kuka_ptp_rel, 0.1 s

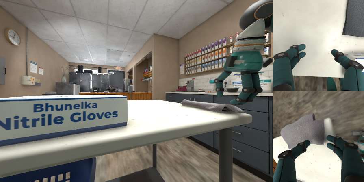R joints -4 82 62 132 -92 102 50, 368 -445 908, 32 -10 -94, -90 28 -34, 45, tips 0 -32 146, 12 30 147, -12 30 147. L joints 121 94 -64 117 -81 92 -36, 499 291 971, 29 0 -96, 1 -100 0, 70, tips 0 44 146, 12 -42 147, -12 -43 147. Torso joints 333. Head -20 0. Camera 174 -30 927, 94 -33 0, -33 -94 0

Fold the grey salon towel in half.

R: PTP_REL {A1 -0.22, A2 -0.72, A3 2.26, A4 -0.30, A5 1.56, A6 0.20, A7 -4.23}
R: GRIP(44.8)
L: GRIP(69.7)
